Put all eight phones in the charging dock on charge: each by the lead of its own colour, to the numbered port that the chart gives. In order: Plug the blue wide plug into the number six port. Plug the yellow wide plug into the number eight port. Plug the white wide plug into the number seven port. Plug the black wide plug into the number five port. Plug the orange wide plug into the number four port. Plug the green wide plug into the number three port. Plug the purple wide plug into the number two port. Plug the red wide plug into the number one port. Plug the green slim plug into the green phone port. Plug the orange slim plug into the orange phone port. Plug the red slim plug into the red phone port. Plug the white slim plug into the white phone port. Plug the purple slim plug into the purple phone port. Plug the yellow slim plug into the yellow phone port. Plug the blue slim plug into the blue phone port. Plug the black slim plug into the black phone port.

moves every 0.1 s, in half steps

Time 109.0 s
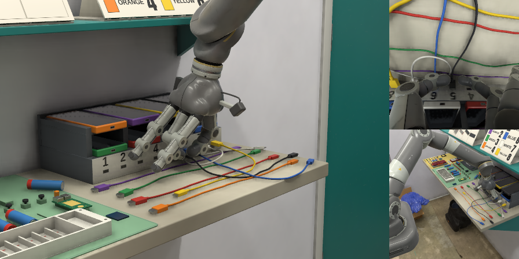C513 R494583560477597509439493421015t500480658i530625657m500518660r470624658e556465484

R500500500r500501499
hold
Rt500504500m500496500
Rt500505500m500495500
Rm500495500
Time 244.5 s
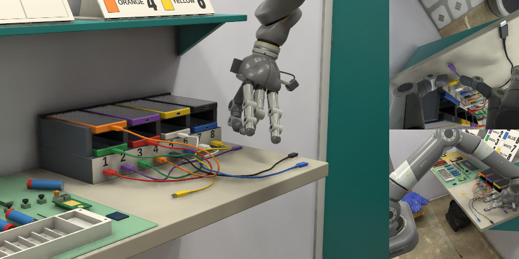C513 R524578593469594484529493405022t500477657i530625657m500522660r470625657e573458526

hold
R497516503
R494534507
R496540506
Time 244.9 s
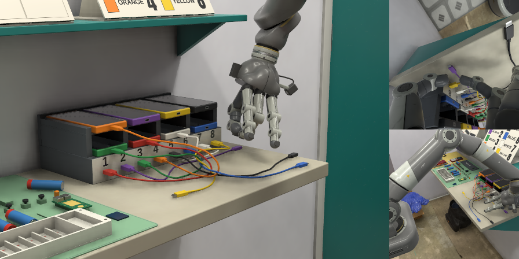C513 R523581593469594484529493405022t500477657i530625657m500522660r470625657e572461528

R499534503
R500520500
R500510500
hold
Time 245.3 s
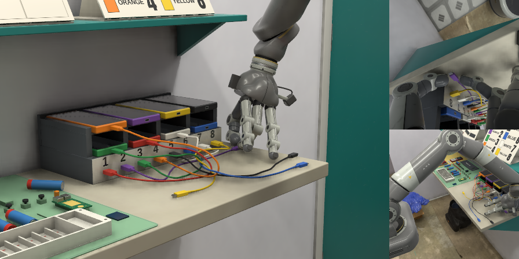C513 R523587594469594484529493405022t500477657i530625657m500522660r470625657e571464529

hold
hold
Rt500506501m500495500
hold
Rm500495500
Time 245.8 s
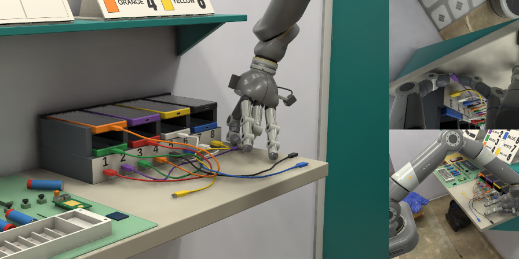C513 R523587594469594484529493405015t500480658i530625657m500518660r470625657e571464529

Rt500504500m500495500
Rm500495500
Rt500499500m500495500
Rt500500499m500499499
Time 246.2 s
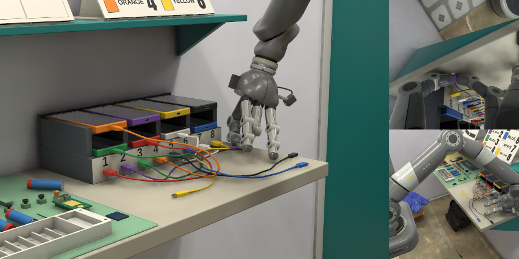C513 R523587594469594484529493405007t500483659i530625657m500513661r470625657e571464529

Rt500501498i500496503m500497498r500497502
Rt500502498i500493506r500494505
Rt500503499i500493506m500496498r500493506
R500498500i500493505r500492506
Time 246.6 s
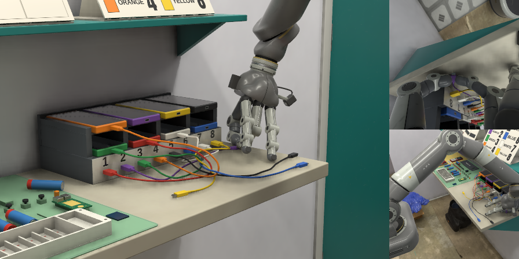C513 R523587594469594484529493405005t500483657i530619661m500512659r470619661e571464529

R500492500i500492506r500492506
R500490500i500492506r500492505
R500490500i500494504r500492505
R500492500i500493504r500494504
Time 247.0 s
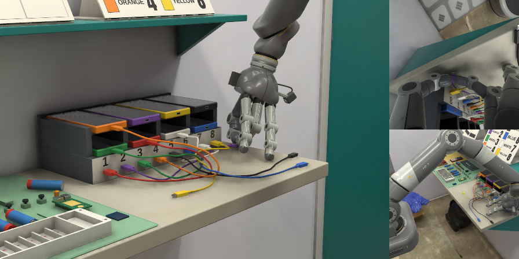C513 R523585594469594484529493405005t500484658i530611668m500512659r470609668e571463529

hold
hold
hold
R515496485498498496500
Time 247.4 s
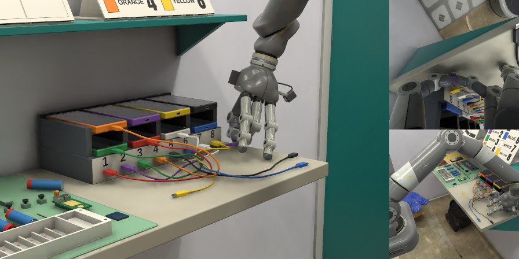C513 R523584593470594484530493405005t500484658i530606670m500512659r470606671e571463528

R531492467499494492500
R542492451498494490500
R549494442498494490500
R548498438498494490500
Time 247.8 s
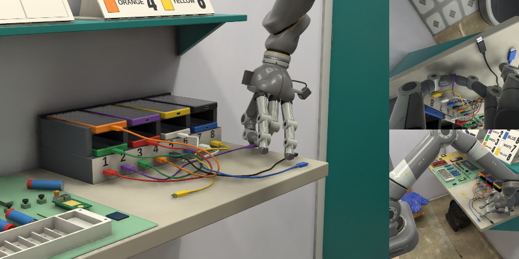C513 R533583582477595481533490406005t500484658i530606670m500512659r470606671e572456522

R544502440498496490500
R534510453499496494500
R522518471500498496500
R512516486
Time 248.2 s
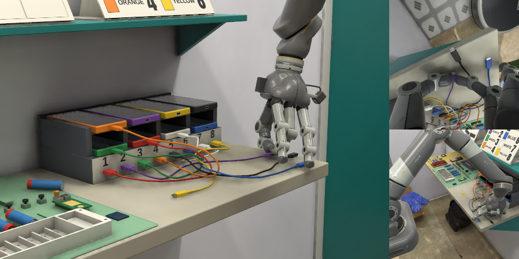C513 R540585573481596481534489407005t500484658i530606670m500512659r470606671e572452516

R502510495
hold
hold
hold
Rt500501499m500498499
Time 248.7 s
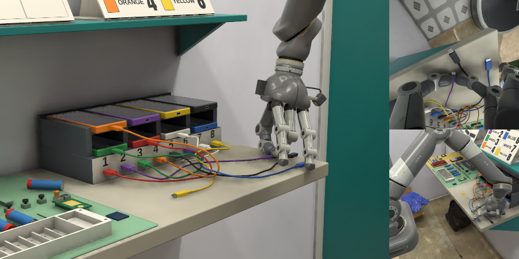C513 R540586573481596481534488407005t500484658i530606670m500512659r470606671e572452516

Rt500499500m500499500
Rt500498500m500502500
Rt500497500m500503500
Rt500497500i500503498m500505500r500503498
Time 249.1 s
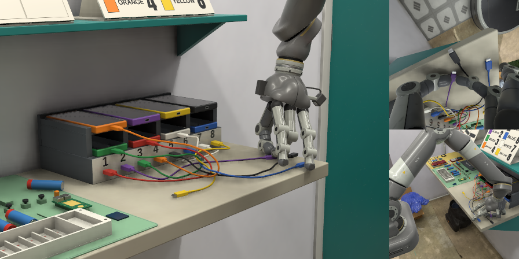C513 R540586573481596481534488407008t500482658i530606670m500513659r470606671e572452516

Ri500510494r500510493
Ri500512492r500514490
Ri500511492r500513490
R500498500i500509493r500509493
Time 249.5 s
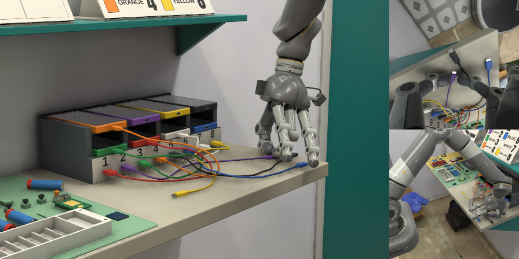C513 R540586573481596481534488407013t500480658i530619662m500517659r470620661e572452516

R500496500i500507495r500505496
R500494500r500503498
Ri500502499r500501499
hold
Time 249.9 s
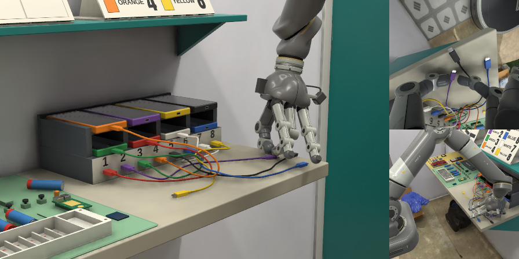C513 R540585573481596481534488407013t500480658i530625657m500517659r470624657e572452516

hold
R496500500503500492500t500501500m500499500
R491500499508500483500t500503499i500499501m500495498r500497503
R488502497511500476500t500501500i500501499m500499500r500501500
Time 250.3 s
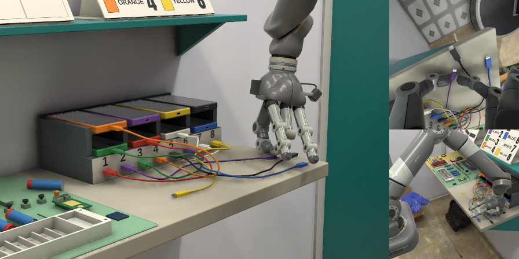C513 R539585573490598485533489406010t500481657i530623659m500514659r470624658e569453513

R487502495514500472500t500504498i500499501m500495498r500496503
R485502496516500471500t500501500i500502498m500500501r500501499
R483504496516500471500t500500501m500502502r500503497
R485506496514500472500m500503502r500505496
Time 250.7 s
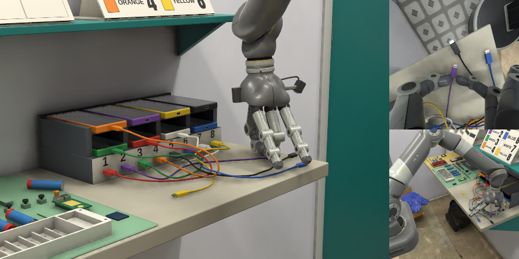C513 R536586572511599496531492405008t500483657i530622659m500514660r470621660e561460501

R488506497511500476500i500503497r500505496
R493508499508500483500r500503497
R497508499506500489500r500501499
Rr500502498
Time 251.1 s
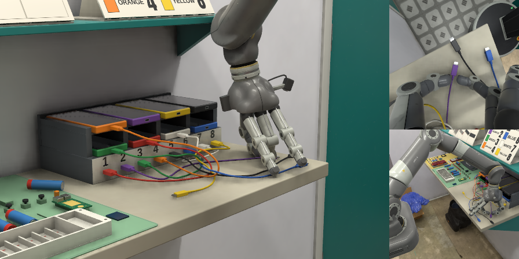C513 R535587572522597502531494405010t500483658i530622659m500515660r470623659e556467496

hold
hold
R503500501
R505500502
hold
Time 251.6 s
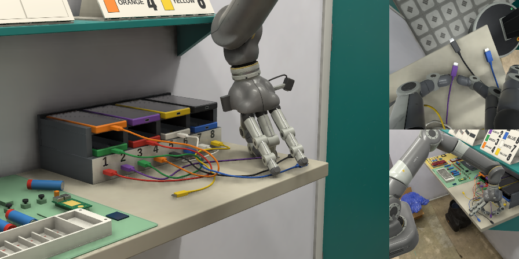C513 R535587572522597502531494405010t500482658i530622659m500515660r470623659e556467496

hold
hold
R503500501t500504500i500502498m500496500r500502498
R505502502t500505500m500495500
Rm500495500
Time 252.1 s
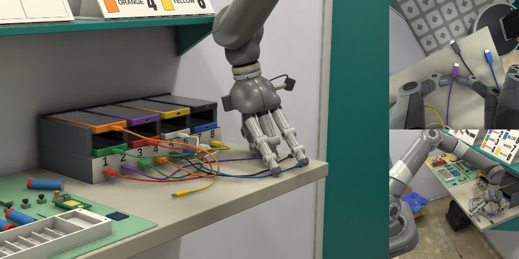C513 R536587572522597502531495405005t500485658i530621660m500513661r470622659e556467496

Rt500499500m500498499r500502498
Rt500501499i500501499m500495497r500499500
Ri500498502r500497503
Rt500502499i500496503r500496503
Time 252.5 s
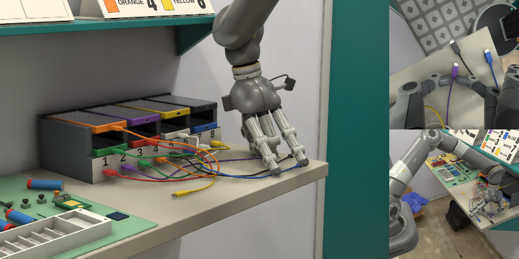C513 R536587572522597502531494405005t500484658i530619662m500513660r470620662e556467496

Ri500496503r500496503
hold
Ri500494504r500493505
R503500501t500504498m500494497
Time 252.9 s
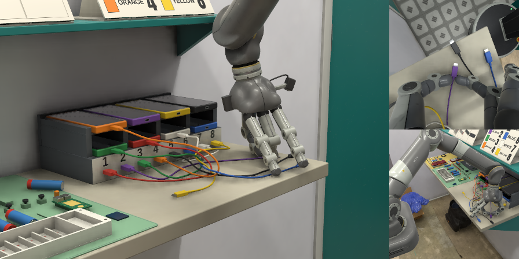C513 R536587572522597501531494405005t500484658i530613666m500513660r470617663e557467496

R503496501t500507496i500495503m500488494r500493505
R502492499t500511494i500494504m500483490r500492506
R504486498t500512493i500492505m500481489r500492505
R503482497i500492505r500492505
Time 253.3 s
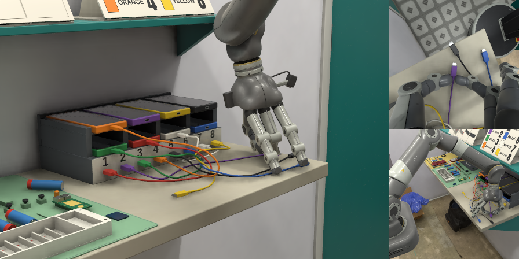C513 R537585572522597501530494405004t500484658i530605671m500512660r470609669e557466495

R501484497t500513492i500493504m500481488r500492505
R502488499i500494503r500492505
Rr500493504
R500498500i500496502r500496502
